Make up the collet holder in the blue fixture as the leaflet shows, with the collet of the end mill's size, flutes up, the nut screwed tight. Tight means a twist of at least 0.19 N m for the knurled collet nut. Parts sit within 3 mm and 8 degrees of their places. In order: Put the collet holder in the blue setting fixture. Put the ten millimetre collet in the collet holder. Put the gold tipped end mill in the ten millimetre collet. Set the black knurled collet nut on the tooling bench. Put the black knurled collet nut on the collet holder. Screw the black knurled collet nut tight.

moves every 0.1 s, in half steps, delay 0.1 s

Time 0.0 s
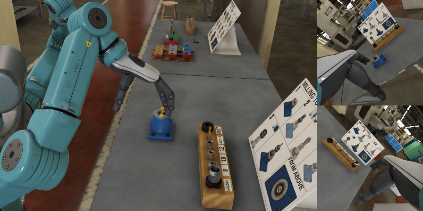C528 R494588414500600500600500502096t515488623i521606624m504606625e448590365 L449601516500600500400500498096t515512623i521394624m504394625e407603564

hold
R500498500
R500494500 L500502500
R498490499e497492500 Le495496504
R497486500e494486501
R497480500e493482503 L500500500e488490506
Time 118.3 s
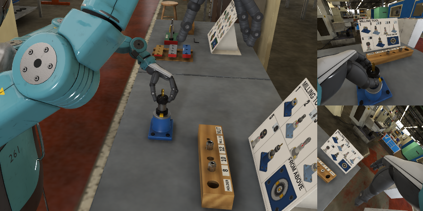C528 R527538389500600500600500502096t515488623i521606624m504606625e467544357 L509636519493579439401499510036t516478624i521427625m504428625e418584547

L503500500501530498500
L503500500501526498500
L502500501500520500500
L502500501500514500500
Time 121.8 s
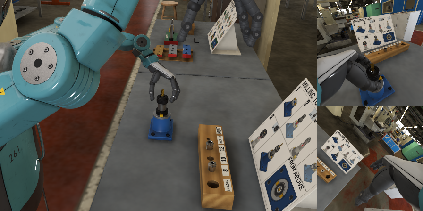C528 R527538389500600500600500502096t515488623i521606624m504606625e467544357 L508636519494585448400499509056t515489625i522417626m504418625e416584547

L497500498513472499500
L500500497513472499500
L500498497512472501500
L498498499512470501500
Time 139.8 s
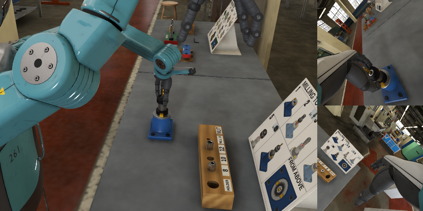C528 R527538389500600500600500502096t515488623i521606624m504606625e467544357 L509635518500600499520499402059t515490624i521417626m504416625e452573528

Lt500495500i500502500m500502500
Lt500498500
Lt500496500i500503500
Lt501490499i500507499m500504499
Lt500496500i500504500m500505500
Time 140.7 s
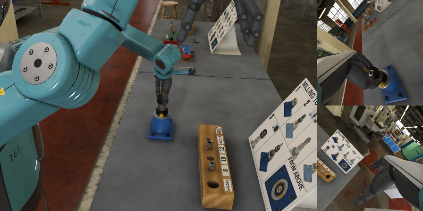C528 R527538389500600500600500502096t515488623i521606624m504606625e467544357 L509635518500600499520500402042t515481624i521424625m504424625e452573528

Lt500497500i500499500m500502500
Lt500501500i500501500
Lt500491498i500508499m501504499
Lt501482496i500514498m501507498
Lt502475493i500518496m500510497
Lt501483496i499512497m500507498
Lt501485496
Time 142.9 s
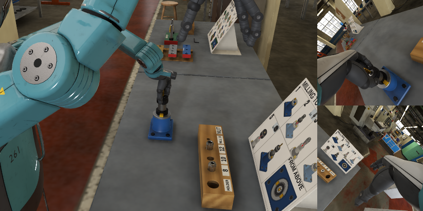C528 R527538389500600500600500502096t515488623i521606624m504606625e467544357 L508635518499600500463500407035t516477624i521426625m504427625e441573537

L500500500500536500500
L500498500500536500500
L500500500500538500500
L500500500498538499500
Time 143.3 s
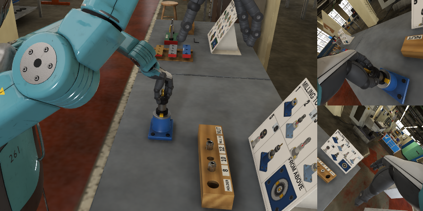C528 R527538389500600500600500502096t515488623i521606624m504606625e467544357 L508635518499600501437500422035t516477624i521426625m504427625e433576541

L499500502498536499500
L500500500500536500500e471504513
L500500500500536500500
L500500500500536500500
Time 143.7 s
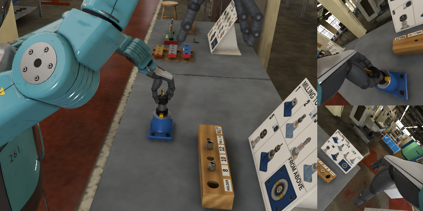C528 R527538389500600500600500502096t515488623i521606624m504606625e467544357 L508635518500600501419500442035t516477624i521426625m504427625e426577544

L499500502500536500500
L499500502500536500500
L500500500500536500500
L500500500500536500500
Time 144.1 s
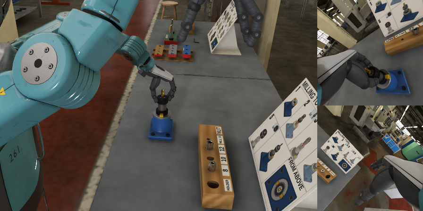C528 R527538389500600500600500502096t515488623i521606624m504606625e467544357 L508635518500600501406500465035t516477624i521426625m504427625e421579546

L502500501500536500500
L502500501500534500500
L500500500500528500500
L500500500498522499500t499481495i499512497
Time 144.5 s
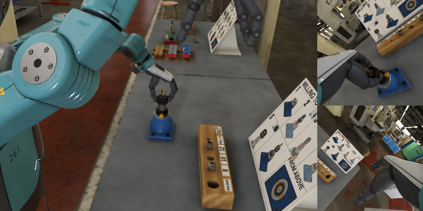C528 R527538389500600500600500502096t515488623i521606624m504606625e467544357 L508635519500600501401500490035t516478624i521427625m504428625e418580547

Lt499484497i499510498m501505499
L500500500500504500500
hold
hold
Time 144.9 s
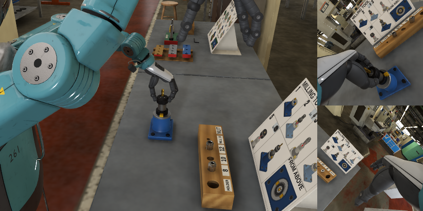C528 R527538389500600500600500502096t515488623i521606624m504606625e467544357 L508635518500600501400500498036t516478624i521427625m504428625e417581547

Lt500481495i499512497m500506498
Lt500478494i499513497m500507498
Lt500484496i500510498m501505498
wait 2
L500502500t501480495i499513497m500507498
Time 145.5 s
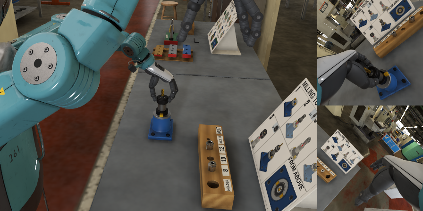C528 R527538389500600500600500502096t515488623i521606624m504606625e467544357 L508635518500600501400500498036t515477624i522427625m504427625e417581547

Lt501477494i499514497m500508498
Lt501478494m500507498
Lt500484496i499510498m501505499
hold
L499502502499504502500t501484496
L499502502499510502500t501481495i499512497m500506498
L499502502500520500500t501479495i499514497m500507498
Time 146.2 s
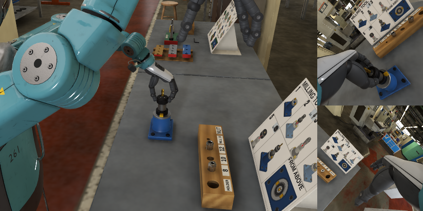C528 R527538389500600500600500502096t515488623i521606624m504606625e467544357 L508635518500600500400500501035t516477624i522426625m504427625e417581547

L499500502500530500500t501476493i499516496m500508497
L499500502500536500500
L500500503500536500500t501477493
L500500503500536500500m501508498
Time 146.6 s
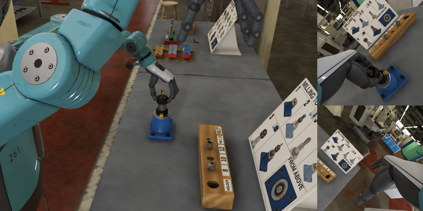C528 R527538389500600500600500502096t515488623i521606624m504606625e467544357 L508635519500600501403500525035t516476624i521426625m504427625e416581547

L500500503500538500500
L502500501500538500500
L500500500500538500500e514492498
L500500500500538500500
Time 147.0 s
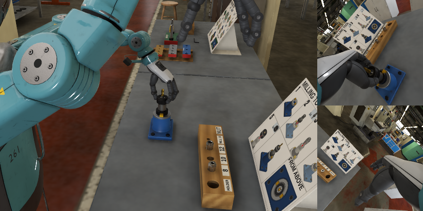C528 R527538389500600500600500502096t515488623i521606624m504606625e467544357 L508635519500600501412500547035t516476624i522426625m504427625e418581547

L500500500500538500500t500480495i499515497m501508498
L500500500500536500500t499485497i499511498m501506499
L500500500500536500500
L500500500500538500500t500485496
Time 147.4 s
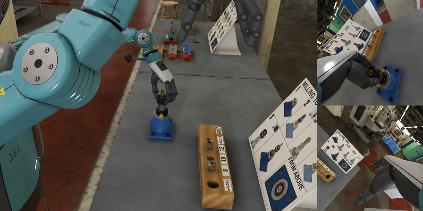C528 R527538389500600500600500502096t515488623i521606624m504606625e467544357 L508635519500600500430500571036t515477624i521426625m504427625e423580546

L502500501500538500500
L502500501500538500500
L500500500500538500500e528492488
L500500500500538500500
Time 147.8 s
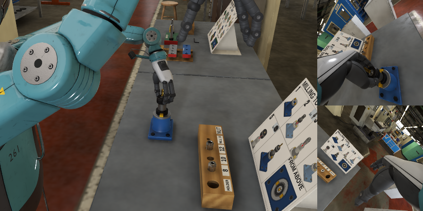C528 R527538389500600500600500502096t515488623i521606624m504606625e467544357 L508635519500600500452500588035t516477624i521426625m504427625e429579543

L500500500500538500500
L500500500500536500500
L500500500502536501500
L500500500502538501500
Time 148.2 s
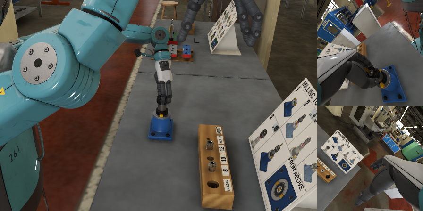C528 R527538389500600500600500502096t515488623i521606624m504606625e467544357 L508635519500600500478500597036t515477624i521426625m504427625e437579540

L500500500500538500500
L500500500500536500500
L500500500500536500500
L500500500500538500500e537494472
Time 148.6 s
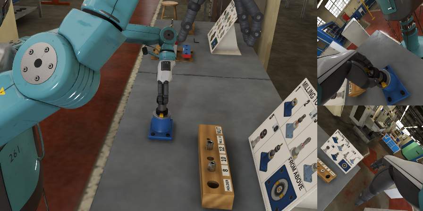C528 R527538389500600500600500502096t515488623i521606624m504606625e467544357 L509635519501600500505500600036t515477624i521426625m504427625e444580535

L500500500502538501500
L500498500503534500500
L500498500500526500500
L500498500500516500500
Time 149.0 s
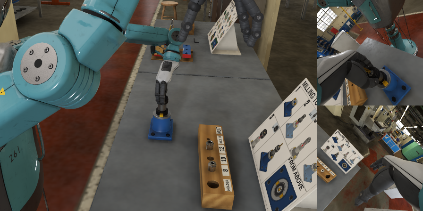C528 R527538389500600500600500502096t515488623i521606624m504606625e467544357 L509635519501600500529500596036t515477624i521427625m504427626e451580530

hold
hold
Lt502483496m500506498
L500500500500502500500t502480495i499513497m500507498
Lt501489498i499507499m500504499
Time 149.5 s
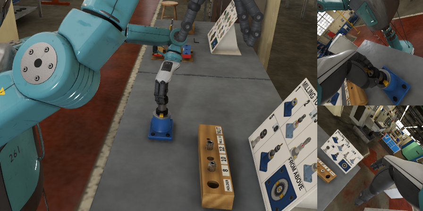C528 R527538389500600500600500502096t515488623i521606624m504606625e467544357 L509635519501600500532500595035t516477624i521427625m504427625e452580529

Lt500499500i500501500m501500500
Lt500501500i500499500m501499500
Lt500501500i500498500m500498500
Lt500502500i500498500m500498500
Lt500502500i500498500m500497500
Lt499509500i500493500m500492500
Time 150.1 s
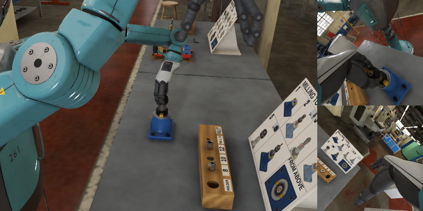C528 R527538389500600500600500502096t515488623i521606624m504606625e467544357 L509635519501600500532500595041t516480624i521424625m504425626e452580529

Lt499509500i500493500m500492500
hold
hold
hold
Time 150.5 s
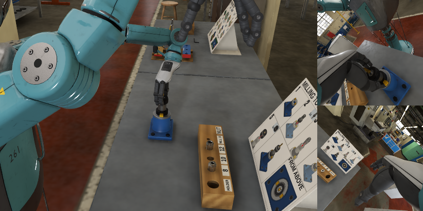C528 R527538389500600500600500502096t515488623i521606624m504606625e467544357 L509635519501600500532500595057t515489624i521417625m504417626e452580529

hold
L500498500500494500500
L501498498500480500500
L501500498500464500500
L500500500500448500500
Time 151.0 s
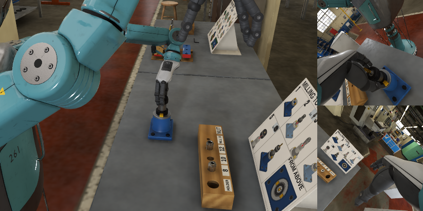C528 R527538389500600500600500502096t515488623i521606624m504606625e467544357 L509635518500600500519500598058t515489624i521417625m504416626e449580532

L500500500500438500500
L500500500500434500500e439492540
L500500500498434499500
L500500500498434499500
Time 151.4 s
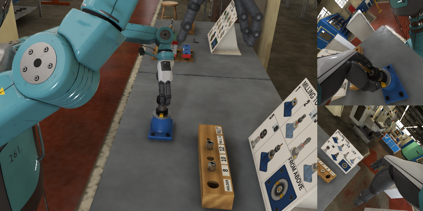C528 R527538389500600500600500502096t515488623i521606624m504606625e467544357 L509635519500600501472499596058t515489624i521417625m504416626e436579540

L500500500498434499500
L498498499500434500500
L498498499500434500500
L498500499498434499500
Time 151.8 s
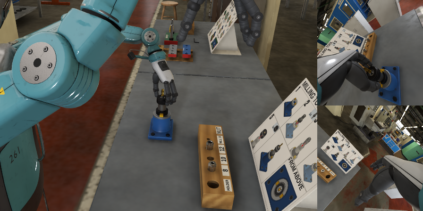C528 R527538389500600500600500502096t515488623i521606624m504606625e467544357 L509635519500600501431499572058t515489624i521417625m504416626e424580545

L500500500498432499500
L500500500500432500500e471500509
L500500500500434500500
L500500500500434500500
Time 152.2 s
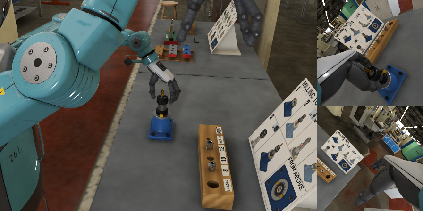C528 R527538389500600500600500502096t515488623i521606624m504606625e467544357 L509635519500600501407499537058t515489624i521417625m504416626e418580547

L500502500500432500500
L502500501500432500500
L502500501500434500500
L500498500501434498500e529484494
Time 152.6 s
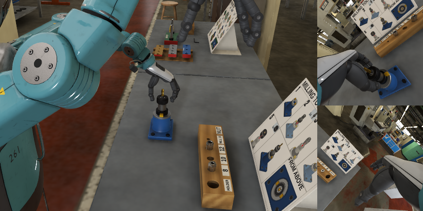C528 R527538389500600500600500502096t515488623i521606624m504606625e467544357 L508635519499600501401499483058t515489624i521417625m504416626e419580547

L500500500501432498500
L500500500498432499500
Re499500502 L500502500498432499500e551480480
L500500500500434500500
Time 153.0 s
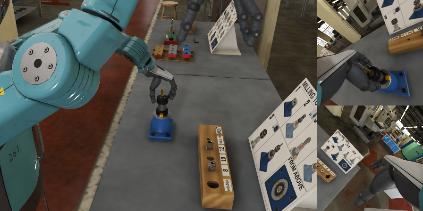C528 R527538389500600500600500502096t515488623i521606624m504606625e467544357 L508635519500600500418500443058t515489624i521417625m504416626e425577545

L501498498502434501500
L501500498500434500500
L501500498500434500500
L500500500500434500500e557488465
